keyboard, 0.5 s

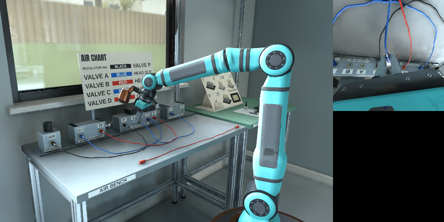R -147 377 1249, -38 92 12, -31 -1 -95, 13. Camera 483, 0 25 97, 100 -1 0

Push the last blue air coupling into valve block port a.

> d2 f21 w73 e18 x13
